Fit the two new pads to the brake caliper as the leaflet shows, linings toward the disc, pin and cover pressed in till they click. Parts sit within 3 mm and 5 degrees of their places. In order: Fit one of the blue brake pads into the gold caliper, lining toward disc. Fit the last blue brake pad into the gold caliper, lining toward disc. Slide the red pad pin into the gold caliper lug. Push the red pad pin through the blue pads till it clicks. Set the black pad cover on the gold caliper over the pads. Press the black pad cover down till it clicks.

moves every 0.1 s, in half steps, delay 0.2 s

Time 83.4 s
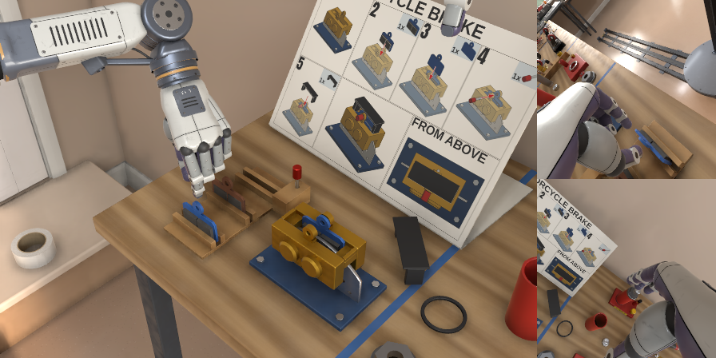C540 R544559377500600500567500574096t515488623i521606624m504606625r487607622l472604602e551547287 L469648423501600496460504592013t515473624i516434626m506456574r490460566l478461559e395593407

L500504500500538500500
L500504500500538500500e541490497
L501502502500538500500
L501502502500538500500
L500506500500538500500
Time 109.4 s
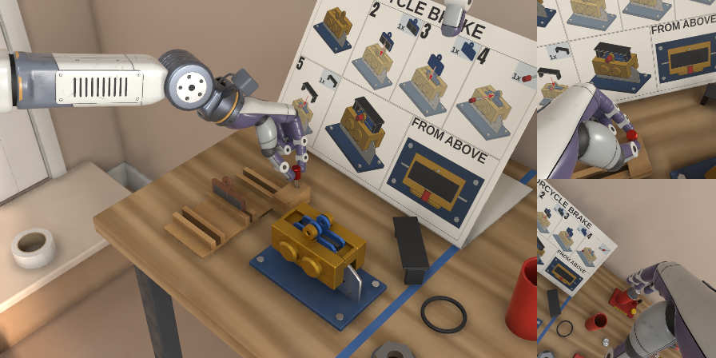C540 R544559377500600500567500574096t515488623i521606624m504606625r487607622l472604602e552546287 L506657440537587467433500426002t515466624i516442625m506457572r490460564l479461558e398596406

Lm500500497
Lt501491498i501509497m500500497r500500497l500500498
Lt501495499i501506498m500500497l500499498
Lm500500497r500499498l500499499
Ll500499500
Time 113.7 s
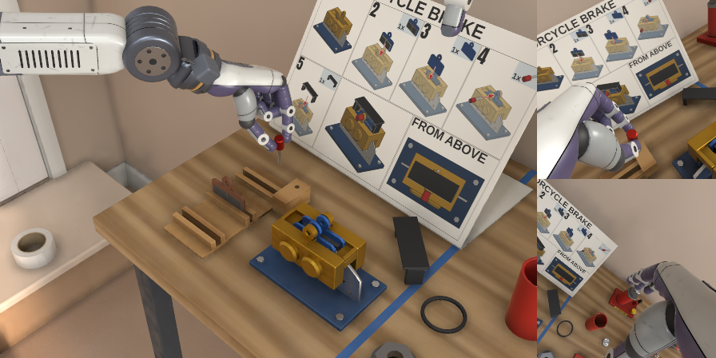C540 R544559377500600500567500574096t515488623i521606624m504606625r487607622l472604602e552546287 L499636431531594487418520446003t516467624i516442626m507456567r490459559l479460554e384585407

L481494464529522500500
L483496463530522502500
L484498461530524502500e476492497
L484498461530524502500
L484500461532524501500t500494499
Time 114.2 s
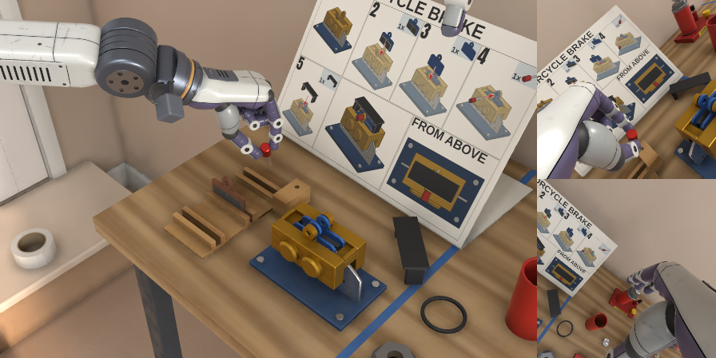C540 R544559377500600500567500574096t515488623i521606624m504606625r487607622l472604602e552546287 L495634424530595506410530469003t516467624i516442626m507456567r490459559l479460554e377584406

L485500462532522501500
L485504459532522501500
L486506457532524501500
L486506457532524501500
L487506458532524501500
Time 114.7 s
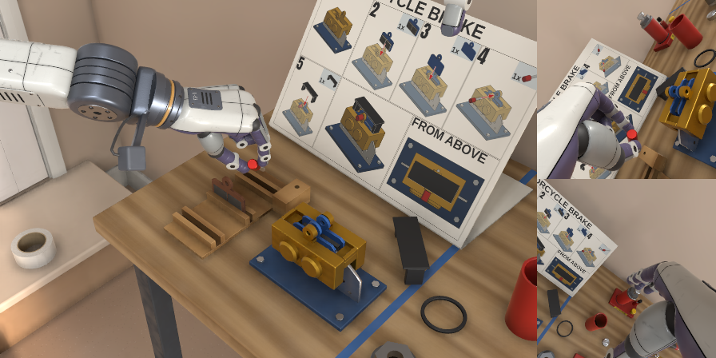C540 R544559377500600500567500574096t515488623i521606624m504606625r487607622l472604602e551546287 L491633415532591525406534495003t516467625i516442626m507456567r490459559l479460554e371584404

L489508457532524501500
L490508459532524501500
L493510457532524501500
L494512458532522501500
L494512458532522501500
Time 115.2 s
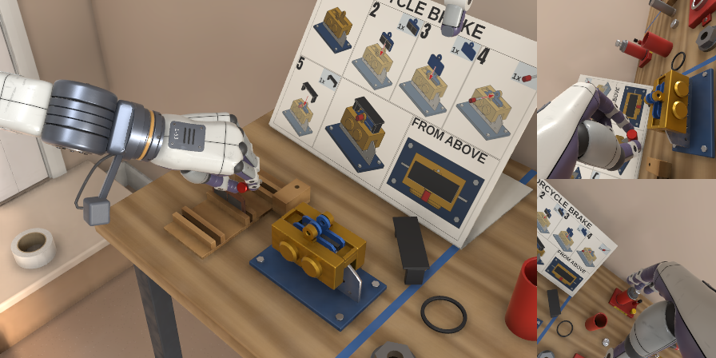C540 R544559377500600500567500574096t515488623i521606624m504606625r487607622l472604602e551546287 L488635405538582542408531524003t516467625i516442626m507456567r490459559l479460554e367586402

L495512460532522501500
L498512461529522500500
L502516463529522500500
L503516465529522500500
L504518466529520500500
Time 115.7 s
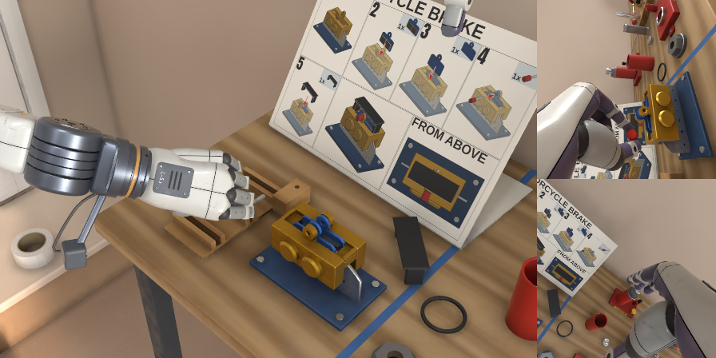C540 R544559377500600500567500574096t515488623i521606624m504606625r487607622l472604602e551546287 L487637396547569555415521548003t516467625i516442626m507456567r490459559l479460554e366589401

L506518470527520501500
L507520471526518502500
L509520477523516502500e518508502
L512518482519514500500
L516518487512510500500
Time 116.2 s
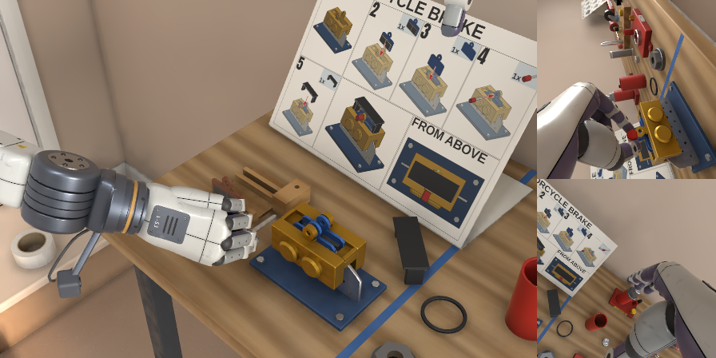C540 R544559377500600500567500574096t515488623i521606624m504606625r487607622l472604602e551546287 L489641388557556561424506565003t516467625i516442626m507456567r490459559l479460554e369593401

L518518488
L518516491
L517514493
L517512496
L515512497
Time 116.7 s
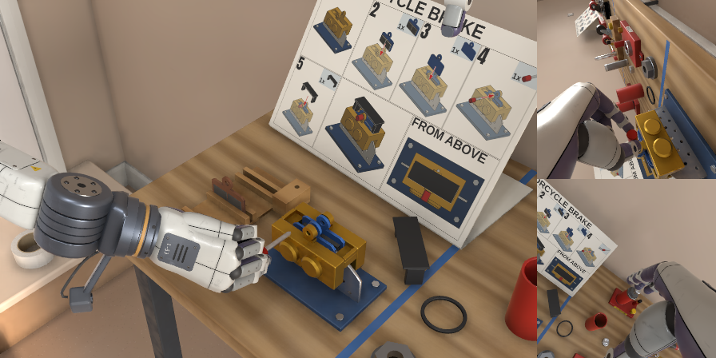C540 R544559377500600500568500574096t515488623i521606624m504606625r487607622l472604602e552546287 L493645384561550561429500570003t516467625i516442626m507456567r490459559l479460554e373597402

hold
hold
L500500500
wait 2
L503500501502500499500
L503502501503500498500
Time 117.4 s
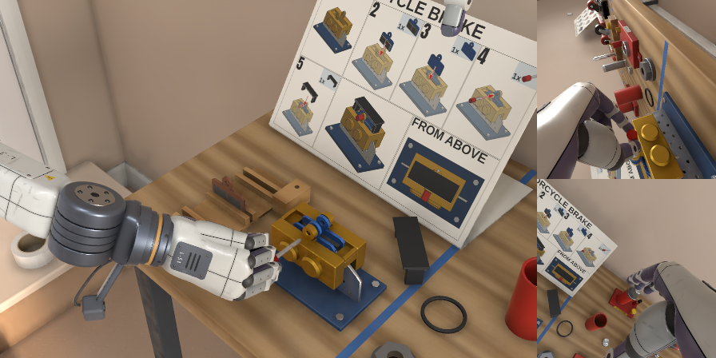C540 R544559377500600500567500574096t515488623i521606624m504606625r487607622l472604602e552546287 L495647384561550561429500570003t516467625i516442626m507456567r490459559l479460554e376599402

L504502502505500497500
L505502504505500497500
L506500506504500495500
L506500506
L506500506
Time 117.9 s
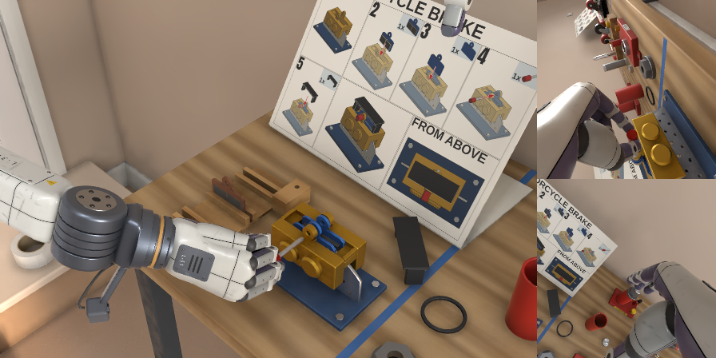C540 R544559377500600500567500574096t515488623i521606624m504606625r487607622l472604602e552546287 L496648384562547563429500570003t516467625i516442626m507456567r490459559l479460554e377600401

L506500506
L507500507t499494498
L505500508
L504500507
L506500506
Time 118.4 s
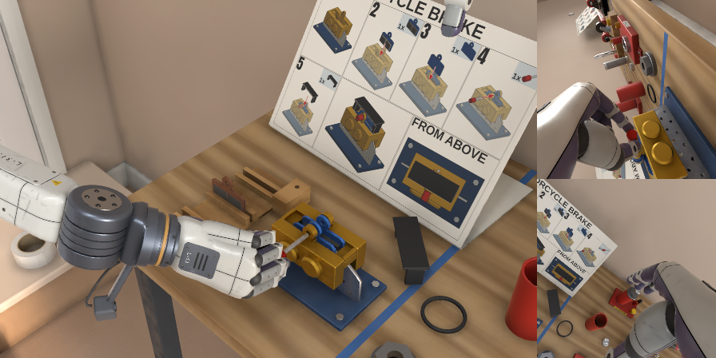C540 R544559377500600500567500574096t515488623i521606624m504606625r487607622l472604602e552546287 L498648386563546563429500570003t515467625i516442626m507456567r490459559l479460554e377601401

L505500504
L505500504
L505500504
L507500503
L504502502
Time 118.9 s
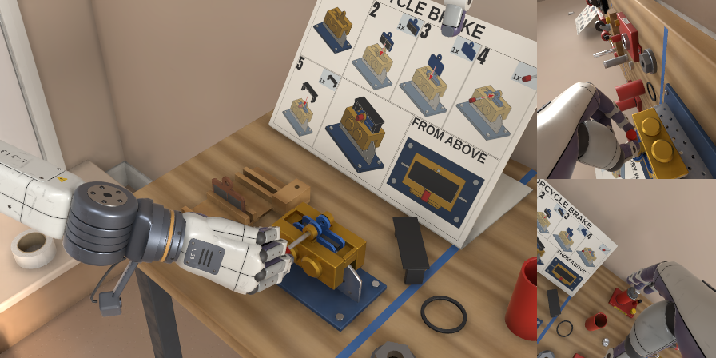C540 R544559377500600500567500574096t515488623i521606624m504606625r487607622l472604602e552546287 L499647387563546563429500570003t514466624i516442626m507456567r490459559l479460554e378601401

hold
L501500502
hold
hold
hold
L501500502t502494499
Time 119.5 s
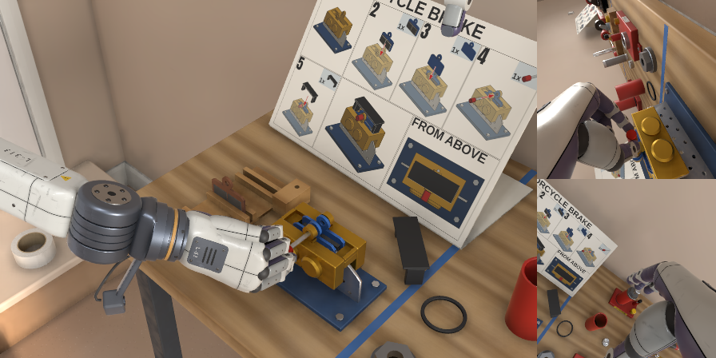C540 R544559377500600500567500574096t515488623i521606624m504606625r487607622l472604602e552546287 L500648388563546563429500570003t514466624i516442626m507456567r490459559l479460554e379601402

L505500504
L507500507
L507500507
L505500508
L507500510
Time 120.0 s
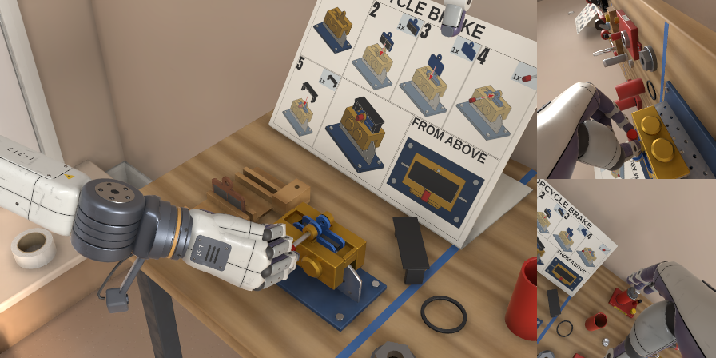C540 R544559377500600500567500574096t515488623i521606624m504606625r487607622l472604602e552546287 L501648389563546563429500570003t516467625i516442626m507456567r490459559l479460554e380601402

L507500510
L500500500t499492498i501507498
Li501508497m500499499r500499499
Ll500499499
Lm500500498
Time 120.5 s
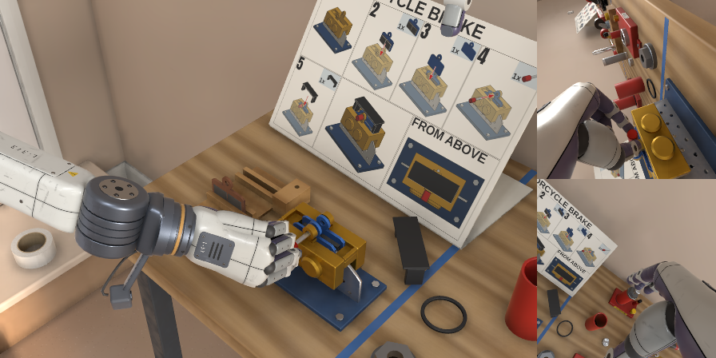C540 R544559377500600500567500574096t515488623i521606624m504606625r487607622l472604602e552546287 L502648390563546563429500570003t516466625i516442626m507456567r490459559l479460554e380601402

hold
hold
Lt500494498i501505499r500500499
L500500500m500500501r499500500
L502500503501500502500r500500501l500501501
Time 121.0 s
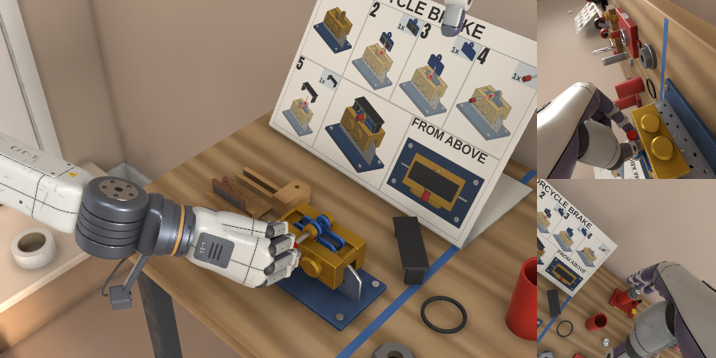C540 R544559377500600500567500574096t515488623i521606624m504606625r487607622l472604602e552546287 L502648390563546563429500570003t515466625i516442625m507456565r490458558l479459553e380601402

L503498505i501507498m500500502
L504498507
L507500507t499494498i501508497
L508500509t499492498i501509497m500500499
L509500511t500491497r500500499l500499499
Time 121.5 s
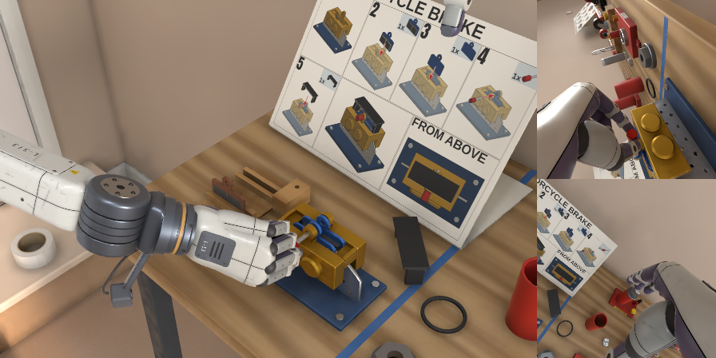C540 R544559377500600500567500574096t515488623i521606624m504606625r487607622l472604602e552546287 L502648390562546563429499570003t516466624i516442626m507456567r490458559l478460554e381600402

L508500509t500489497i502510497m500499498r500499498l500499498
L500500500t500488497i502511497m500499498
L497500499i502512496m500499498r499499498
Lm500500498
hold
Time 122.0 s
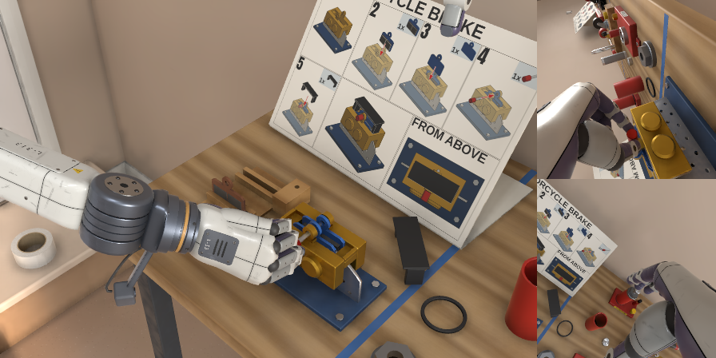C540 R544559377500600500567500574096t515488623i521606624m504606625r487607622l472604602e552546287 L502648391562546563429499570003t515466624i516442626m507455564r490457557l478459552e381600403

hold
hold
Lt500491497i501508497l500499499
L501500502t500494498i501505498m500500501l501500500
L502500503m500501502r500501502l501501501
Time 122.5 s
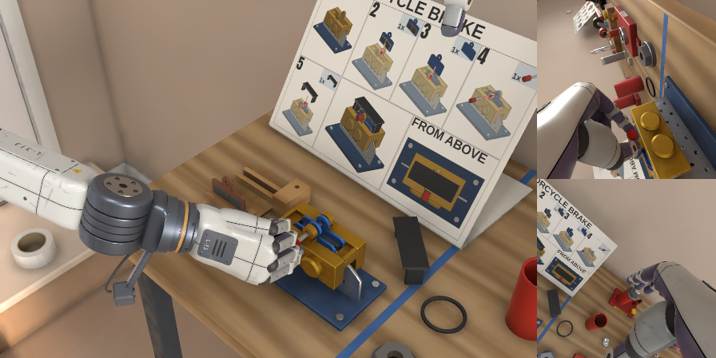C540 R544559377500600500567500574096t515488623i521606624m504606625r487607622l472604602e552546287 L502648391562546563429499570003t515466625i516442626m507455563r489457556l478459551e381600402

L505500504m500501503l501501502
L505500504t500495499r500501502
L506500506t500494498i500507498
L507500507t500492498i501508498
L507500507t500491497i501509497m500499499r500499499l500500499
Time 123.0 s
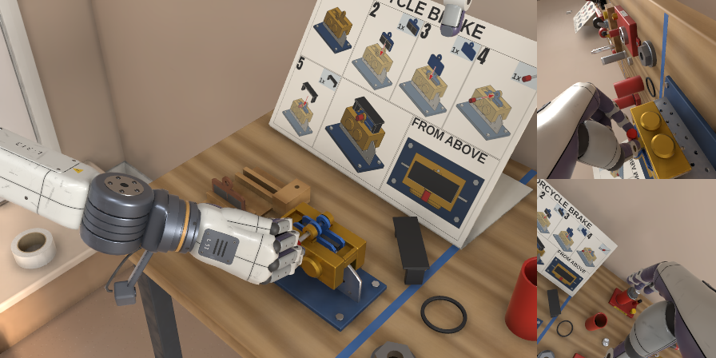C540 R543559377500600500567500574096t515488623i521606624m504606625r487607622l472604602e552546287 L503648391562546563429499570002t515466624i516441625m507456566r490458559l478459553e381600403

L508500509t500490497i502510497m500499498r500499498l500499499
L508500509t500489497i501511497
L509500511m500500498r500500498l500499499
Li502511496
L501502502500500500500i502511496
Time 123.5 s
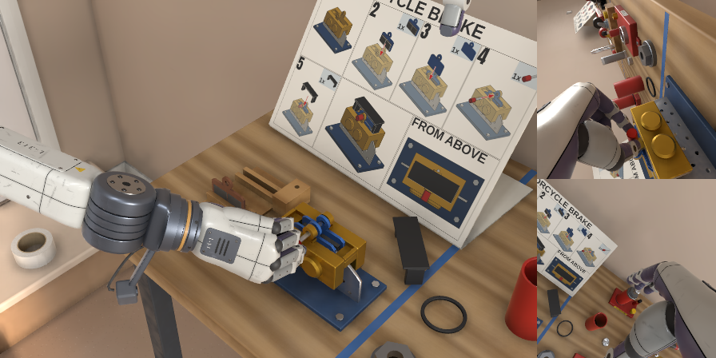C540 R543559376500600500567500574096t515488623i521606624m504606625r487607622l472604602e552546287 L503648391562546563429500571002t516466624i516442626m507455564r490457557l478458552e382600403

hold
hold
hold
hold
hold
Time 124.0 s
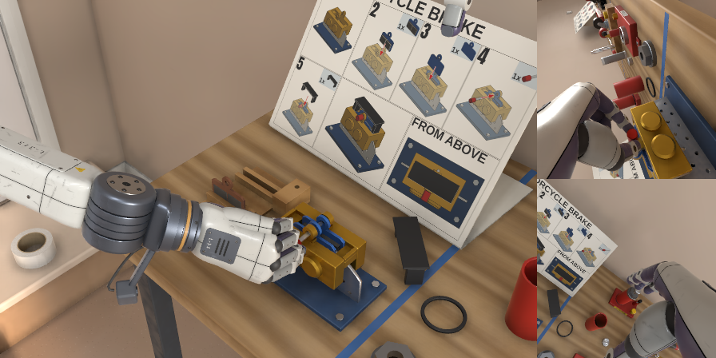C540 R544559377500600500567500574096t515488623i521606624m504606625r487607622l472604602e552546287 L503648391562546563429500571002t516466624i516443625m507455563r490457556l478458551e382600403

L502500503
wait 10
L499500503
L499500503500504500500
L498500504
L498500504500506500500t500489497i502509497r500499500
Lt500488496i502511496
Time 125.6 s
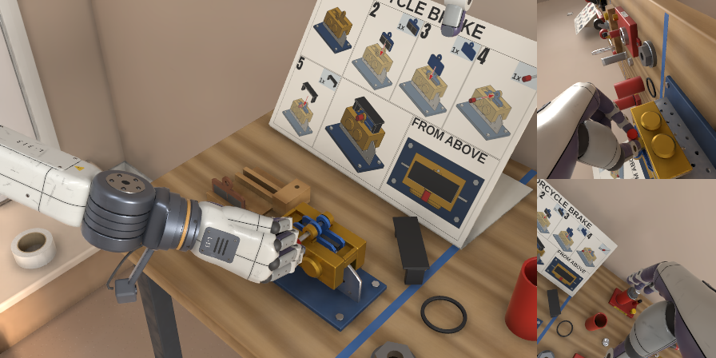C540 R544559377500600500567500574096t515488623i521606624m504606625r487607622l472604602e552546287 L503648391563546562430500572002t516466624i516443625m507455563r490457556l478458551e381600403

Lt500491498i501508498
L502502503t499493498i500507498
L503500505t499495498i500506498m500500501r500501501l501501501
L506500506t499494498i501507497m500500502
L507500507t500493498i502508497r500501501
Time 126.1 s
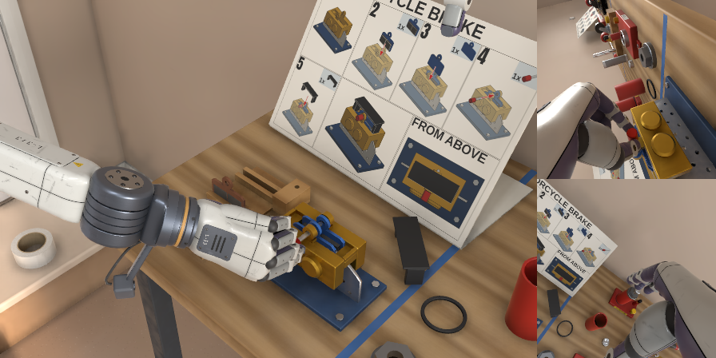C540 R544559377500600500567500574096t515488623i521606624m504606625r487607622l472604602e552546287 L503647391565546561432500573002t515466624i516441626m507455563r490457556l478458551e381599403

L507502507t500491498i502509498
L507502510t500490497i501510497m500500499r500499499
L507502510t500489497i501511497l500499499
L501502502500500500500i502512496
Li502512496
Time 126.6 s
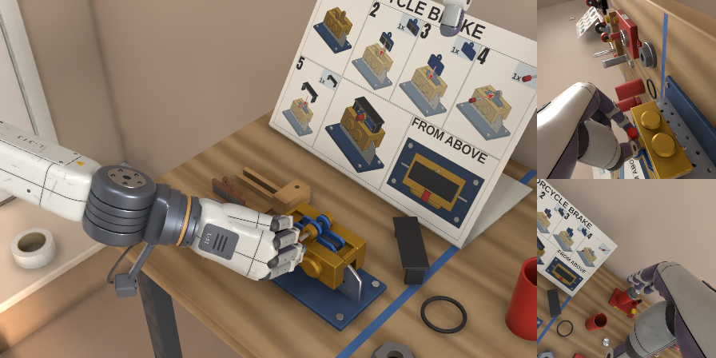C540 R543559376500600500567500574096t515488623i521606624m504606625r487607622l472604602e552546287 L503647392565547560432500573002t516465624i516442626m507455564r490457557l478459552e381599403

Lm500500499r500500499
hold
hold
hold
Lt500490497i501510497
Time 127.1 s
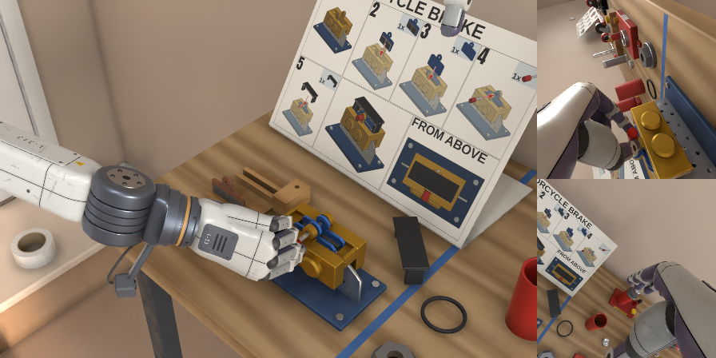C540 R544559377500600500567500574096t515488623i521606624m504606625r487607622l472604602e552546287 L503647391565547560432500573002t515465624i516442626m507455563r490457556l478458551e381599403

L499502503t500496499i500504499
Lt500501500i500499500
Lt500503500i500498500
Lt500505500i500496500
Lt500510500i499490499m500501504r500501504l501502502
Lt500507500l500501503
Li500495500m500502505r500502507l501502506
Lm499500506l500501504
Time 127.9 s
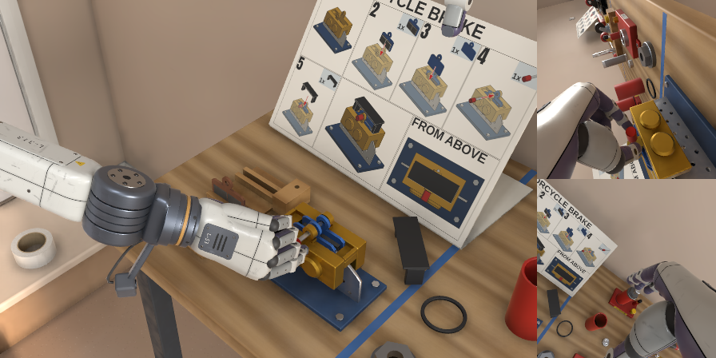C540 R544559377500600500567500574096t515488623i521606624m504606625r487607622l472604602e552546287 L503648392565547560432500573010t515471624i515436626m507456564r490457557l478459551e381599403

Li500501500m499500506r500500503
L499500498m499499505r500500502l500500502
L498500497t500499500m500500502r500500502
L497500495m500500502
L494498494503502498500r500501501l500500501
